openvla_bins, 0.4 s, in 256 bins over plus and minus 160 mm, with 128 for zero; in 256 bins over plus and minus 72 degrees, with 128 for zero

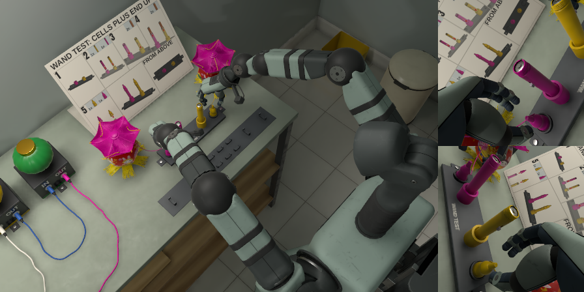R -22 -140 1356, 3 49 87, -99 -11 10, 32, tips 13 17 105, 20 62 106, 6 62 106, -8 34 55. L -159 -12 1286, 3 50 87, 53 73 -44, 33, tips 13 -17 105, 20 -62 106, 5 -62 106, -8 -34 55. Base. Camera 2010, -3 -49 -87

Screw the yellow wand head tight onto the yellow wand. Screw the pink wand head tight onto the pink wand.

128 129 131 128 128 128 102 128 128 128 128 128 128 128 127 128 128 128 128 128 130 131 128 128 128 103 128 128 128 128 128 128 128 129 128 128 128 128 128 128 128
